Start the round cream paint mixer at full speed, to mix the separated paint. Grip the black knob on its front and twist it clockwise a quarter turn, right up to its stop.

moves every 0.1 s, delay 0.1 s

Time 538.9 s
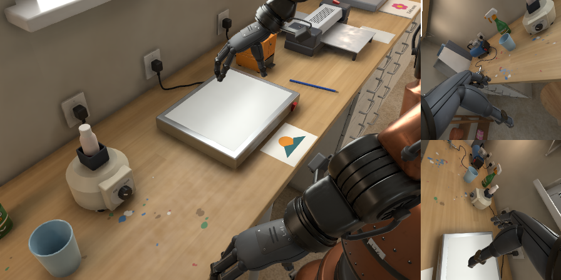C543 R517604418500600500401500485081t513490603i518589604m503589605r489590602e599508427 L515612309500600500599500515080t513510603i518411604m503411605r489410602e594512318

hold
Lm500501500
Li498500500m500516499r500509501
Li496500500m500537488r500536496
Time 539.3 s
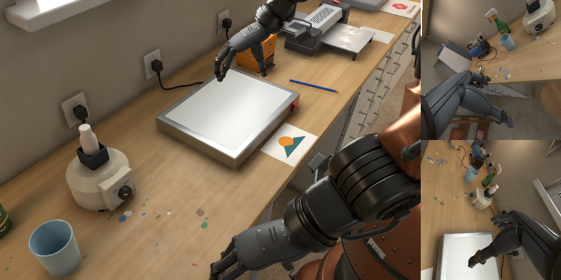C543 R517604419500600500401500485081t513490603i518589604m503589605r489590602e599508427 L515612309500600500599500515080t513510603i518411604m503411605r489410602e594512318

Li496500500m501547468r502554473
Li497500500m502536463r502545457
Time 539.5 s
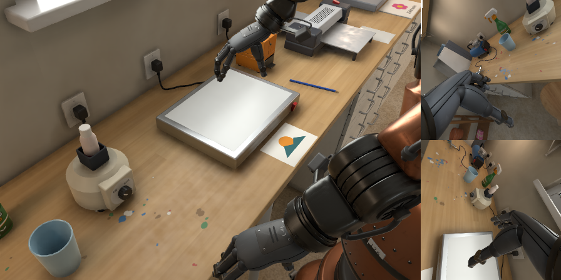C543 R517604419500600500401500485081t513490603i518589604m503589605r489590602e599508427 L515612309500600500599500515073t513510603i515411604m503437600r489433602e594512318

Lm501517472r502522461
hold
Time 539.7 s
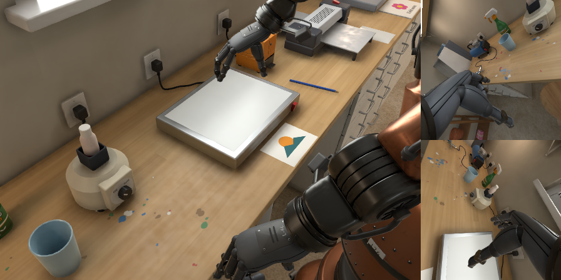C543 R517604418500600500401500485081t513490603i518589604m503589605r489590602e599508427 L515612309500600500599500515061t513510603i513411604m505461573r491466570e594512318

Lm500502494
Lt500499500i500501500m500500496r500499496
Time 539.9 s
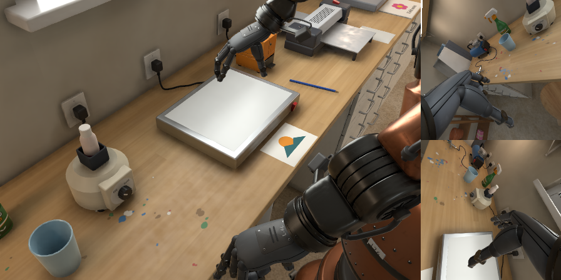C543 R517604418500600500401500485081t513490603i518589604m503589605r489590602e599508427 L515612309500600500599500515060t513510603i513411604m505463566r491467559e594512318

L497501504503498499500t500488501i500511501
L491503510507494498500t500486501i500514501
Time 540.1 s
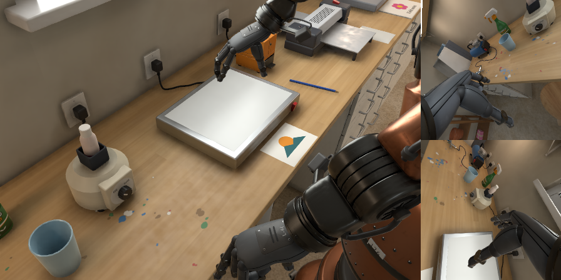C543 R517604418500600500401500485081t513490603i518589604m503589605r489590602e599508427 L515612309500600500599500515059t513510603i513412604m505464563r491467557e594512318

L482505517512489497500t500486501i500515501
L475508524516486496500t500491500i500503500
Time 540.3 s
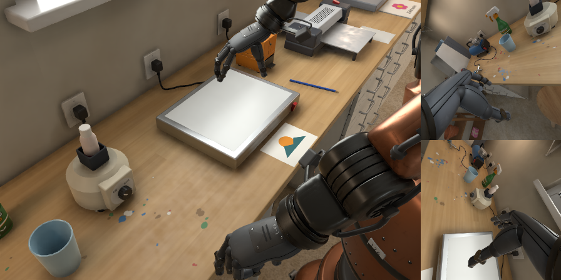C543 R517604418500600500401500485081t513490603i518589604m503589605r489590602e599508427 L512613312502600507598497520043t513499604i513423605m505463562r491466556e592513319

L472512528519483495500t500488500i500513500m501500499r500500499
L473515529521481495500t500495500i500504500m501500500
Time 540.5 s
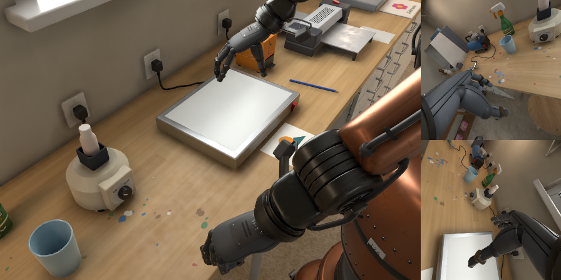C543 R517604418500600500401500485081t513490603i518589604m503589605r489590602e599508427 L506615318504598520595490530036t513494605i513426605m505463562r491466556e588516321

L474517529522481495500t501485499i501516499m500500499r500500499
R501499500 L475518529523481495500t500501500i500498500m500500501r501500500
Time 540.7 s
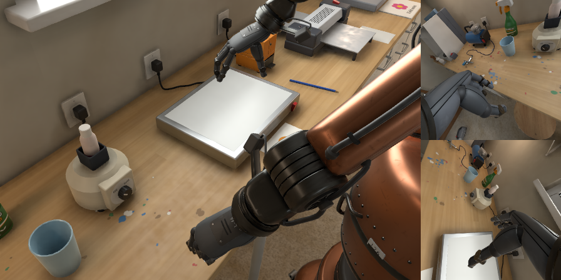C543 R517604418500600500401500485081t513490603i518589604m503589605r489590602e599508427 L502618323504595532591483539028t513489605i513433605m505463562r491466555e582520323

L475520529522481495500
L475521528522481495500r500500501
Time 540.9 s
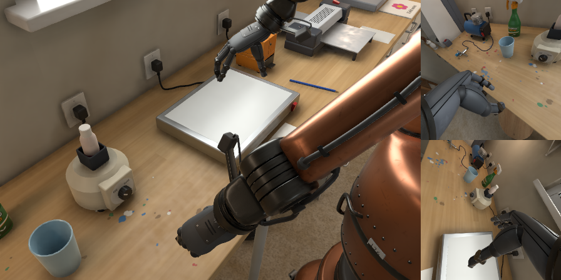C543 R517604419500600500401500485081t513490603i518589604m503589605r489590602e599508427 L496621330502588548583472548020t513483604i514438605m505463562r491466555e576525323

L475523528522481495500
L475523527522481495500
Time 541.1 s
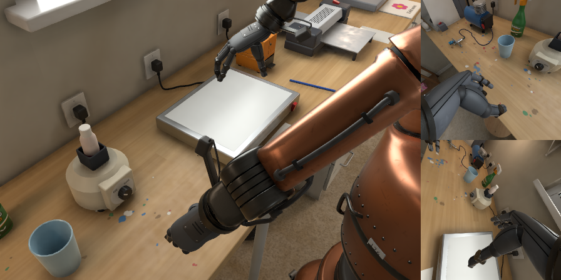C543 R517604419500600500401500485081t513490603i518589604m503589605r489590602e599508427 L489627338496576564573458555029t513489605i513431605m505463563r492466556e570530324

L477523527522481495500
L478524528522480494500
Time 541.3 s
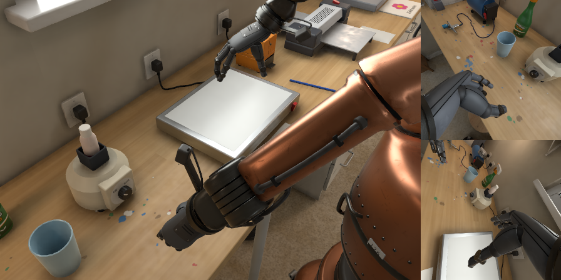C543 R517604419500600500401500485081t513490603i518589604m503589605r489590602e599508427 L485630343491568572565449556030t513490605i513431605m505463563r492466556e565537323

L478525528522480494500
L478525528522481495500
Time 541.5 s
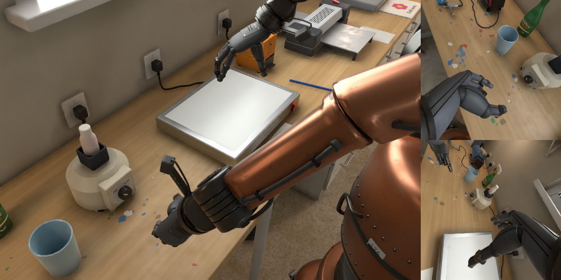C543 R517604418500600500401500485081t513490603i518589604m503589605r489590602e599508427 L479637351480553582552434555030t513490605i513431605m505463563r492466556e561543323

L478525526522481495500
L478526525522481495500
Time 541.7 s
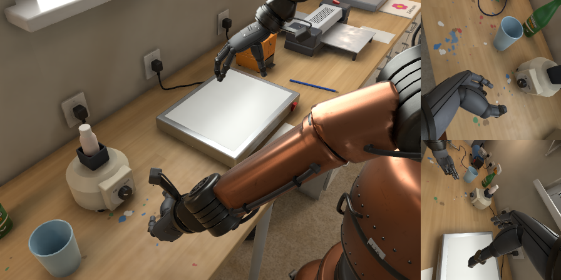C543 R517604419500600500401500485081t513490603i518589604m503589605r489590602e599508427 L474642357470540586541424550030t513490605i513431605m505463563r492466556e557551323

L479526523520482495500
L481524521518483496500
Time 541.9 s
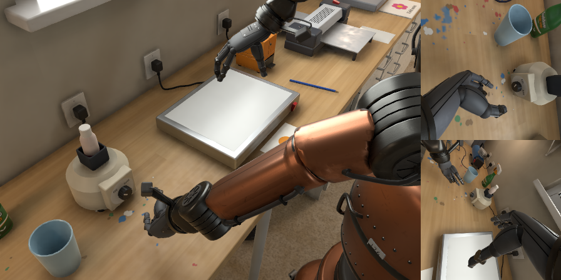C543 R517604418500600500401500485081t513490603i518589604m503589605r489590602e599508427 L468647362459527587531415542030t513490605i513431605m505463563r492466556e553560322

L484519516515487497500e493534503
L488514511511490498500
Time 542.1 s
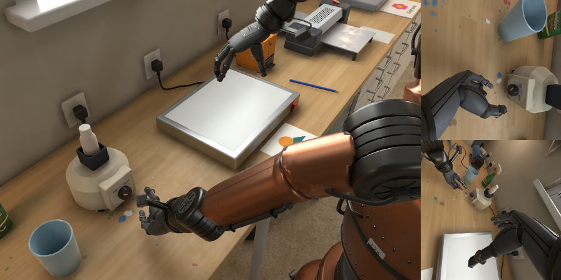C543 R517604419500600500401500485081t513490603i518589604m503589605r489590602e599508427 L464652367450518585524409534030t513490605i513431605m505463563r492466556e551568322

L492508507507494499500
L497503503503497499500
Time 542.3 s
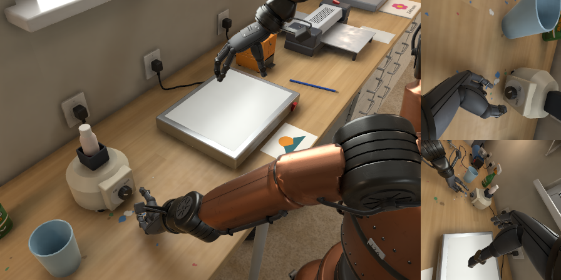C543 R517604418500600500401500485081t513490603i518589604m503589605r489590602e599508427 L462654368446514583522407529030t513490605i513431605m505463563r492466556e550574323

hold
hold
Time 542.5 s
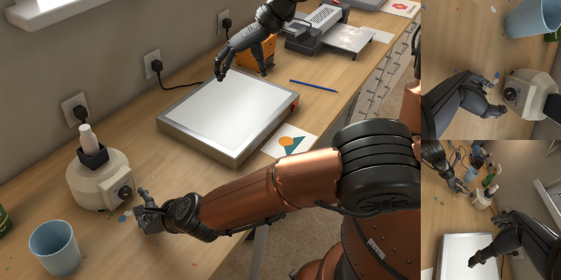C543 R517604418500600500401500485081t513490603i518589604m503589605r489590602e599508427 L461655369444512582520406527030t513490605i513431605m505463563r492466556e550576324

L500499500
hold
L499500501
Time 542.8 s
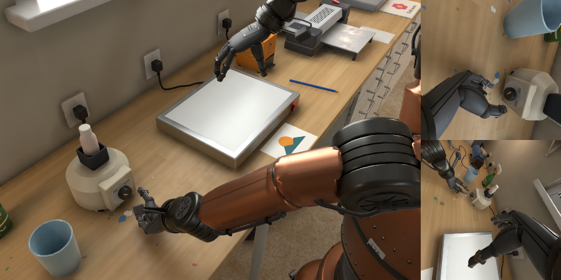C543 R517604418500600500401500485081t513490603i518589604m503589605r489590602e599508427 L461655369444512582520406527030t513490605i513431605m505463563r492466556e550576324

L493503505
L487506510
